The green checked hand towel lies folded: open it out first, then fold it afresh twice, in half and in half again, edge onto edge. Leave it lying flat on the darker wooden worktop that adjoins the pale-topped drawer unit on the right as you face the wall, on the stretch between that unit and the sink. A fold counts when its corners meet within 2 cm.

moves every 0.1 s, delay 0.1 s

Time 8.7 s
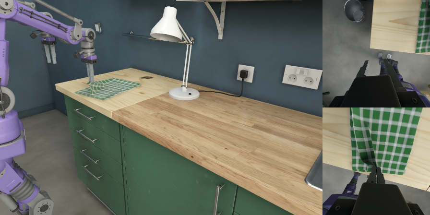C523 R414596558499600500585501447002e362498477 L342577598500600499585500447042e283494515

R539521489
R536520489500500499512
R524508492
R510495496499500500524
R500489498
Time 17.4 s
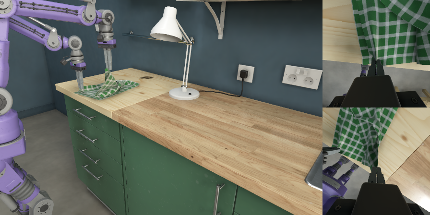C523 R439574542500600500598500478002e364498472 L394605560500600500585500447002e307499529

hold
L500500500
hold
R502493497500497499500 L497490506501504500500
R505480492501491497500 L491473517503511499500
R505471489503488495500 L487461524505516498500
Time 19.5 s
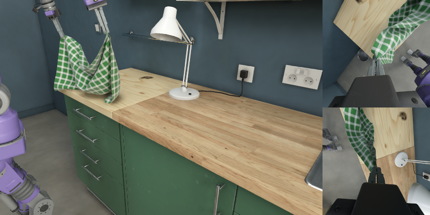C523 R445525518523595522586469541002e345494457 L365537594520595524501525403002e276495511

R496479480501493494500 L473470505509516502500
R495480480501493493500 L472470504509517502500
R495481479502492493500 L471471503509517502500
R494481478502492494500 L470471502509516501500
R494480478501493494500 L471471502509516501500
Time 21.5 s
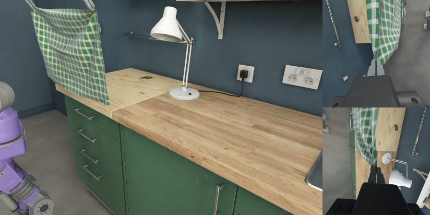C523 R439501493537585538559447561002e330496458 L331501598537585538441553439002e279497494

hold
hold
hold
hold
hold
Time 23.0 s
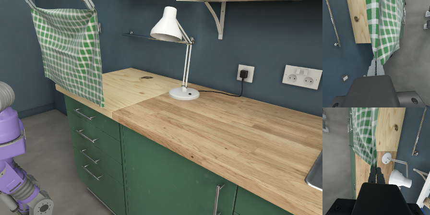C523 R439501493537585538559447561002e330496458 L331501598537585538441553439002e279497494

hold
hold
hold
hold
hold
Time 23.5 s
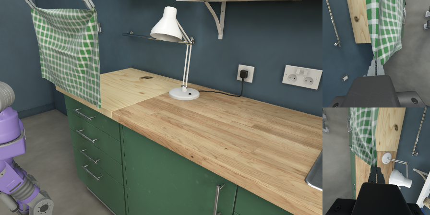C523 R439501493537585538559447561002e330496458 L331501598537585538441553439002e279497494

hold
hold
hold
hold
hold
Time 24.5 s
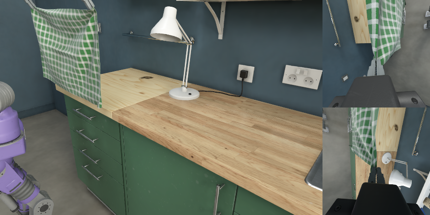C523 R439501493537585538559447561002e330496458 L331501598537585538441553439002e279497494

hold
hold
hold
hold
hold
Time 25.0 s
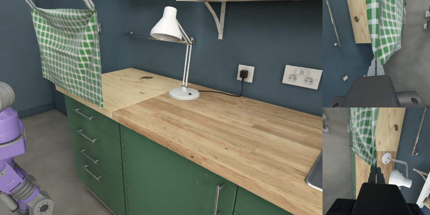C523 R439501493537585538559447561002e330496458 L331501598537585538441553439002e279497494

hold
hold
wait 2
R500503500 L500503500
R502522501 L501522501
R503543503 L503543503
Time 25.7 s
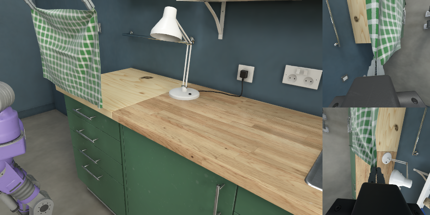C523 R439505493537585538559447561002e327496458 L331506598537585538441553439002e278498492

R504551505 L504551505
R506551507 L506551507
R510550510501500500500 L510550510
R514549513501500499500 L513549514
R516547516 L516547517501500499500
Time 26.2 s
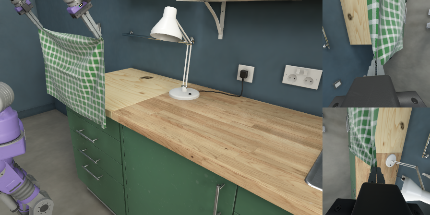C523 R444534498537584539559446560002e321498455 L336534603537585538441553439002e273500486

R518545519501500499500 L518545519
R520543521 L520543520501500499500
R521542522501500499500 L521542522501500499500
R523540524 L523540524501500499500
R525538526501500499500 L524538526501500499500
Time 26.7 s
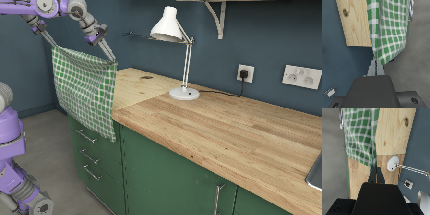C523 R454556508539583540558444560002e328496454 L346556613539583540442556440002e274498494

R527535528 L526536528
R528533528501500499500 L528533529502500499500
R529532530502500498500 L529531531503500499500
R529530531502500497500 L530530531503500498500
R530528532502500497500 L530528532502500497500
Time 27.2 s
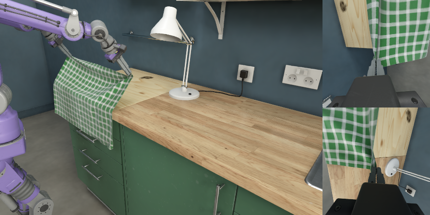C523 R471577526541581543556441558002e354495462 L363577631541581543444559442002e287494520

R531526532503500497500 L531527533502500497500
R532525533503500498500 L532525534503500498500
R532525533502500498500 L532524534503500498500
R532524534502500498500 L533523534503500498500
R533523534502500497500 L533523534502500498500
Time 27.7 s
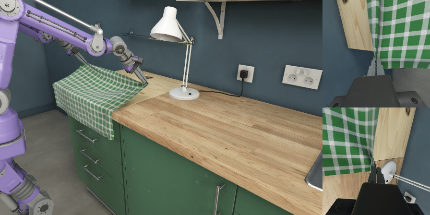C523 R487590543544577546554437556002e373500471 L379590648544577546446564445002e299499539

R533522534502500497500 L532523534502500498500
R532522534503500498500 L532523535503500497500
R532523533503500498500 L533523535503500497500
R533523534502500497500 L533522534503500498500
R533523535502500497500 L533522534503500498500
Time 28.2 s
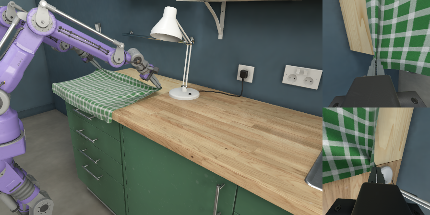C523 R507604563548573549550432553002e396517486 L400604669548573549449568448002e316515562

R530521531502500498500 L530521532502500498500
R518513519 L518513520
R505504506501501499500 L505504506501500499500
hold
hold
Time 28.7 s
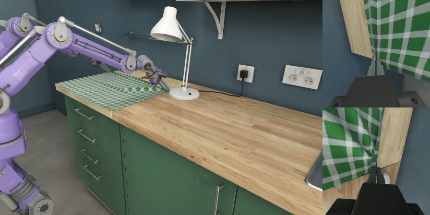C523 R515609572550571551549429551002e403527492 L408610677549571551451571449002e322525570

hold
hold
R500500500
R501500501500500500517 L501500501500500500517
R505500505 L504500504
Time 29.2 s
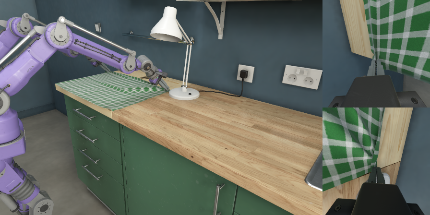C523 R515609572550571551549429551002e403527492 L408610678549571551451571449002e322525570

R510499510500500500537 L507499507500500500537
R511500511 L507499508
R509500511499499501518 L506499507499500501517
R502488505 L501487501
R494472498499500500500 L495471494499500502500
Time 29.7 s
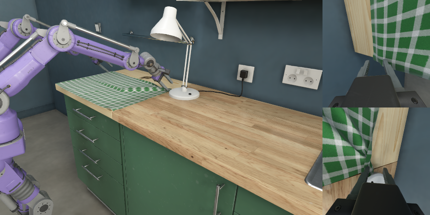C523 R519606576549571550550430551040e405529493 L410606680549571551451571449040e323527571

R485468487495501502500 L488468485496500504500
R479479479490502505500 L482479478492500507500
R480492477487502507500 L481492476489500510500
R481499476484502508500 L481499476487500512500
R479502475483502508500 L481501475487500513500
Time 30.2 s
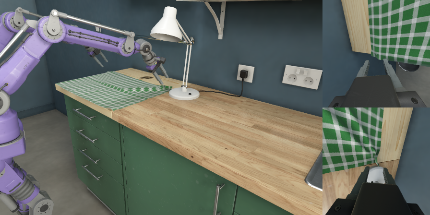C523 R510596567543582537556443560040e398521490 L403595670540583540443557441040e319518565

R478501474483502508500 L479501474487500513500
R478500473484503509500 L479500473487500512500
R478501473484503509500 L479500473487500512500
R478501474483502509500 L480500473487500512500
R478500474483502509500 L479500473487500513500
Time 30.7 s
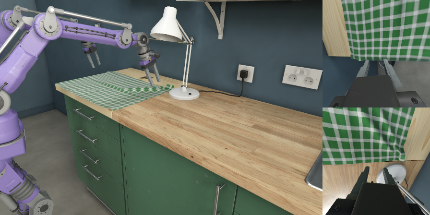C523 R498596552530595507566474571040e395518490 L391595656518597518433526431040e318516563

R478500474483502508500 L479499474487500513500
R480500476484502508500 L481499476488500511500
R488500485490501505500 L488500485492500507500
L496500495
hold
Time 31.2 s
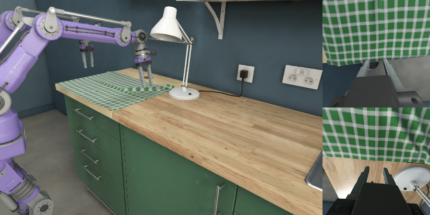C523 R488596541518597483569500572040e394518491 L382595645500600500430500428040e319517563

hold
hold
hold
hold
R497514500 L498515500
R495527500 L496529500
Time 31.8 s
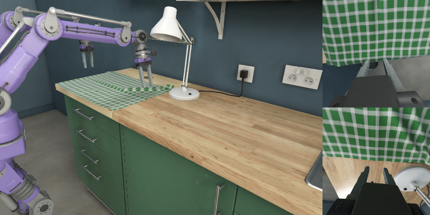C523 R488596541518597483569500572040e394518492 L382596645500600500430500428040e319517563

R495531501 L495534500
R495529501 L496532500
R497523500 L497524500
R499515500 L499515500
R500507500 L500507500
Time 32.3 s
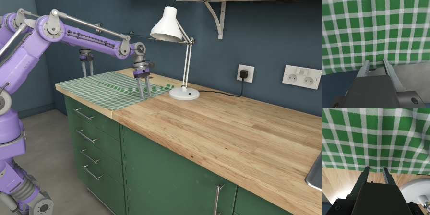C523 R486611542518597483569500572040e395520493 L380612645500600500430500428040e320520566

hold
hold
R500503500500500501490 L500503500500500500490
R500503500500500501490 L500503500500500500490
R501503500500500500490 L501503500500500500490
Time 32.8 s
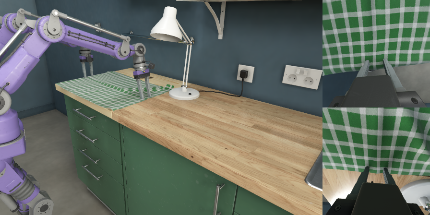C523 R486611542517597483569500572039e396521493 L380612645500600500430500428040e320520565

R501503501500500500490 L501503501500500500490
R501503501500500500490 L501503501500500500490
R501503501500500500490 L502503501500500500490
R501503501500500500490 L502503501500500500490
R501503501500500500490 L501503501500500500491
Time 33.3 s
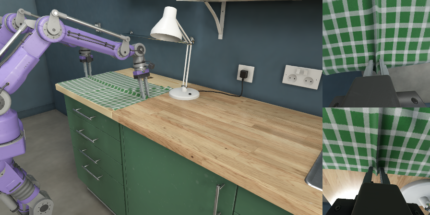C523 R486611541518597483569500572011e396521493 L380612645500600500430500428012e321520565

R501503501500500500494 L501503501500500500494
R501503501500500500495
hold
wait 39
R501496501 L501496501
R501484501 L501484501
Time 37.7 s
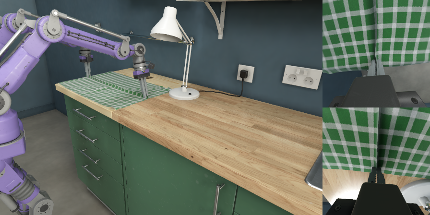C523 R486611542518597483569500572003e395521493 L380611645500600500430500428003e320520565

R501481500 L501481500
R500490499 L499489499
hold
R500500500
hold
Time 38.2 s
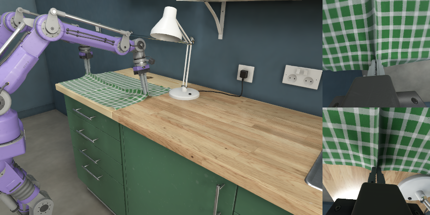C523 R486606542518597483569500572003e394519492 L380606645500600500430500428003e320518564

hold
hold
hold
R492480496 L492480497
R484460491 L482460493
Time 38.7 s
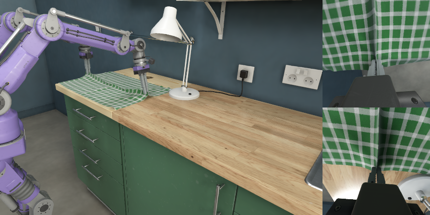C523 R486605542518597483569500572003e394519492 L380605645500600500430500428003e320518564

R480451487 L477452490
R480453487 L477453490
R481455486 L478455489
R480457483 L477457486
R477459479 L475459481
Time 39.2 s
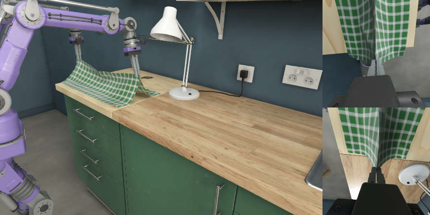C523 R474577534518597483569500572003e380505482 L366577638500600500430500428003e308506552

R474461476 L473461477
R472464473 L472464474
R472468471 L471467471
R471472468 L470471468
R469476466 L469476466
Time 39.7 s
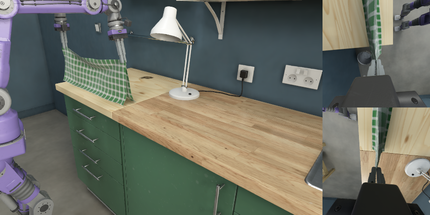C523 R458557518518597483569500572003e362497468 L350558624500600500430500428003e296497535

R468483463 L468484463
R468491461 L468492461
R468499459 L468499460
R471505462 L471504462
R482505477 L482504476
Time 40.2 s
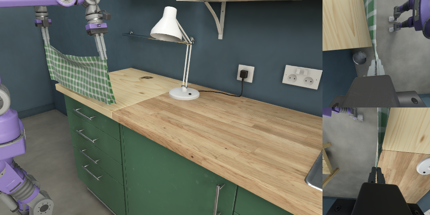C523 R441554497518597483569500572003e341494454 L333554602500600501430501428003e282494511

hold
hold
L502501502
R500500499
hold
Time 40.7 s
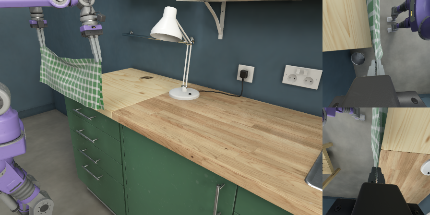C523 R439554496518597483569500572003e339494453 L332555601500600500430500428003e281494509

R499499498 L499499499
hold
hold
R500500499
hold
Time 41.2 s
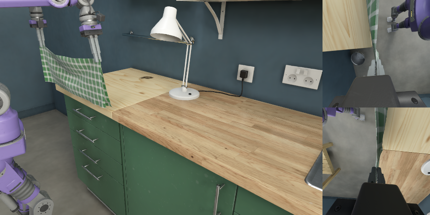C523 R439554495518597483569500572003e338495453 L331554600500600500430500428003e281494509

hold
hold
hold
hold
hold
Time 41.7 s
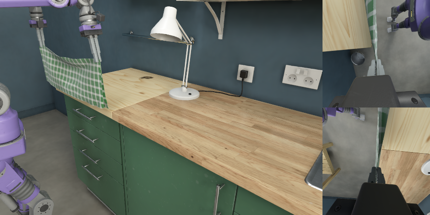C523 R439554495518597483569500572003e338495453 L331554600500600500430500428003e281494509

hold
hold
hold
hold
hold
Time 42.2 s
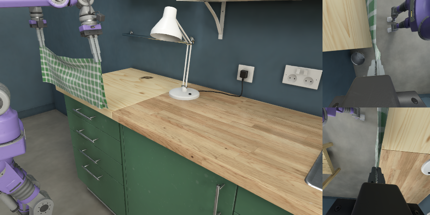C523 R439554495518597483569500572003e338495453 L331554600500600500430500428003e281494509

R503523501 L503523501
R507546503 L506545503
R512551509 L512551508
R516548514 L516548514
R521544520 L520545520
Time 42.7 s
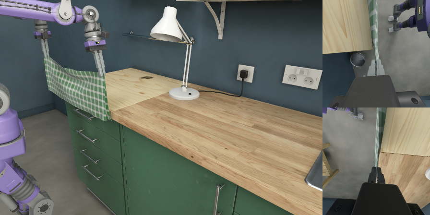C523 R444575498518597483569500572003e345494457 L336575604500600500430500428003e284494515

R524540525 L524540525
R527535529 L528535529
R530531531 L530531531
R532528533 L532527533
R532525535 L533524534
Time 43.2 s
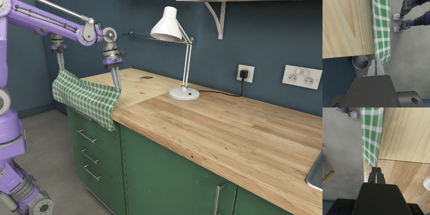C523 R460594514517597483569500572003e368498472 L352594620500600500430500428003e299498538

R533521536 L534522536
R535519536 L534519537
R535518536 L535517537
R535517537 L535517536
R536516537 L535517537
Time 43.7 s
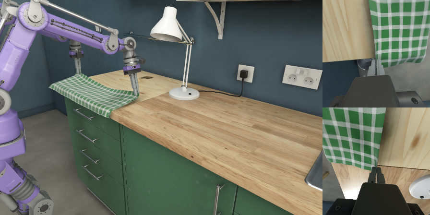C523 R479605534517597483569501572003e389512487 L371605639499600500430499428003e314512559

R534515535501500500517 L533516535500500499517
R522509524 L523509524
R511502512500500499537 L511502512501500500537
R504497504 L504497504501500500500
R502493502 L502493502
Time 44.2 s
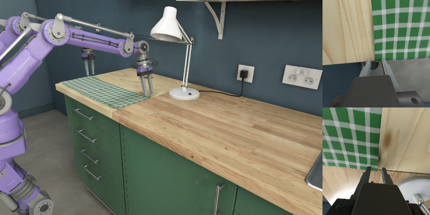C523 R490609545517597482570501572040e398524496 L382609651499600500430499428040e322524569

R497477496 L497477497
R489462488 L489462488
R477464476 L477464475
R468476466 L468476466
R465484463 L464484463
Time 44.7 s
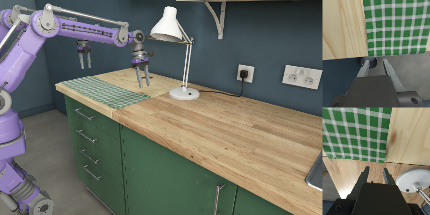C523 R483595538518597483569500572040e392516490 L375595643500600500430500428040e317515562

R467488465 L466488466
R479494478 L480494479
L494498493
R501501501
hold
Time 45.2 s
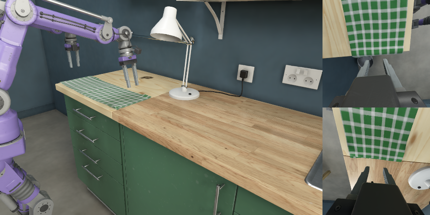C523 R471591526518597483569500572040e378504479 L363591632500600500430500428040e306504549

hold
hold
R500500501 L500500500
R501500502
hold
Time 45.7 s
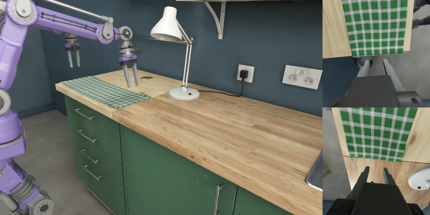C523 R472591527518597483569500572040e379504480 L364591632500600500430500428040e307504549

hold
hold
R485500509505499497503 L499501502495495497503
R470500517510498494505 L499503505490490495506
R464499520511498492500 L497503507488488494500
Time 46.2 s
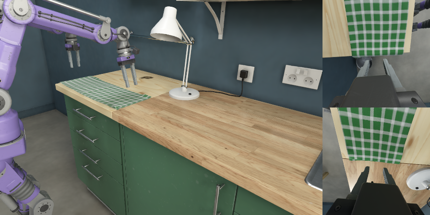C523 R468591529521597488569494572040e376503479 L364591633503600495434498425044e307504550

R464499521511498492504 L498503506488487494500
R465500520512497493500 L499502506488487495500
R466500520512497493503 L499502506488488495505
R465499520512498493500 L499502506488488494500
R465499520511498493500 L499502506488488494500
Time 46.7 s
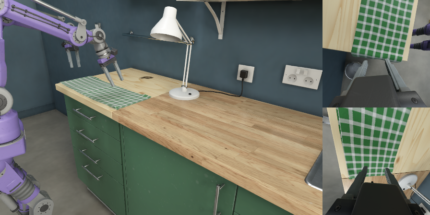C523 R446590542536592512562466571051e356495466 L363593636518594473455483412051e307511562

R465499520511497493500 L499502507488488494500
R465499520511497493505 L500502507488488494505
R465499519512498493500 L499502507488488494500
R465498520512498493503 L499502507488488495503
R465498520511497493500 L499501507488488495500
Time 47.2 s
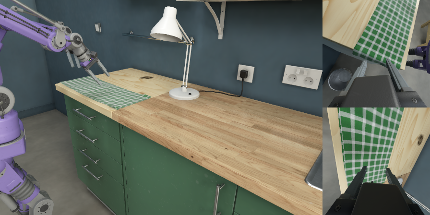C523 R428590552547583531554445565059e349494457 L362594640534585459471468410059e306516570

R465498519511497493500 L500501507488488494500
R465498519511497493500 L500501508488488494500
R465498520511497493505 L500502508489487494505
R466498519512498493500 L499502507488487494500
R467498519512498493503 L500501507488488494503
